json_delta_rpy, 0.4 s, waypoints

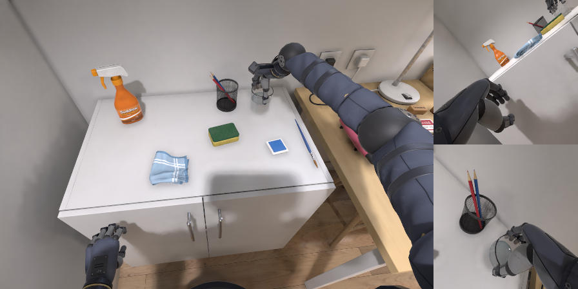R 760 -243 839, -1 0 -100, 98 17 -1, 71, tips 16 7 127, 21 92 126, 4 94 126, -12 92 122, -27 93 108. L 336 236 695, 56 3 -83, -83 -4 -56, 31, tips 15 -24 124, 21 -70 125, 4 -70 125, -13 -70 121, -28 -72 109. Camera 126 -9 1344, 63 -7 -77, -11 -99 0

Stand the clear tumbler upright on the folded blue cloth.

{"right": {"position": {"x": -0.9, "y": 0.1, "z": 9.5}, "rotation": {"roll": 0.0, "pitch": 0.1, "yaw": 0.0}, "grip": 0.58, "thumb": {"thumb_x": -0.2, "thumb_y": 13.5, "thumb_z": -1.2}, "index": {"index_x": -1.1, "index_y": -11.5, "index_z": -0.1}, "middle": {"middle_x": -0.1, "middle_y": -8.7, "middle_z": -1.0}, "ring": {"ring_x": 0.0, "ring_y": -2.0, "ring_z": 0.0}, "little": {"little_x": 0.2, "little_y": -2.5, "little_z": 1.2}}, "left": {"position": {"x": -0.2, "y": -0.1, "z": 0.2}, "thumb": {"thumb_x": 0.1, "thumb_y": 0.2, "thumb_z": 0.0}, "index": {"index_x": 0.0, "index_y": -0.1, "index_z": 0.0}, "middle": {"middle_x": 0.0, "middle_y": -0.1, "middle_z": 0.0}, "ring": {"ring_x": 0.0, "ring_y": -0.1, "ring_z": 0.0}, "little": {"little_x": 0.0, "little_y": -0.2, "little_z": 0.0}}}
